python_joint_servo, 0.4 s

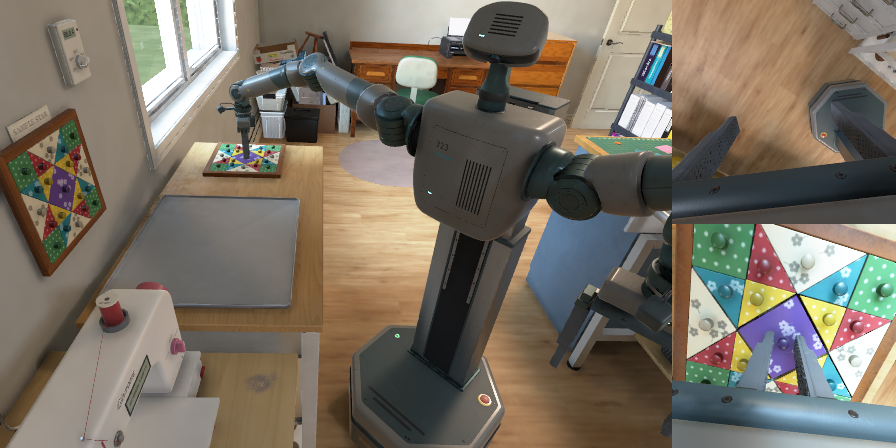R joints 67 107 -104 51 -60 68 -27, 96 -955 873, 0 0 -100, -59 -81 0, 28. L joints -14 119 20 120 117 -80 36, 440 433 1119, 0 0 -100, 0 -100 0, 128. Torso joints 701. Base. Camera 954 390 1594, -60 -57 -56, -71 70 5
right.servo_j([1.161, 1.869, -1.816, 0.883, -1.041, 1.181, -0.477])
right.gripper.move(0.028)
left.servo_j([-0.239, 2.079, 0.354, 2.091, 2.041, -1.398, 0.632])
left.gripper.move(0.128)
torso.move(0.701)
base.move(0.000, 0.000, 0.000)

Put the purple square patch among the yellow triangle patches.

right.servo_j([1.109, 1.901, -1.694, 0.903, -1.085, 1.242, -0.457])
left.servo_j([-0.239, 2.078, 0.354, 2.091, 2.041, -1.398, 0.631])
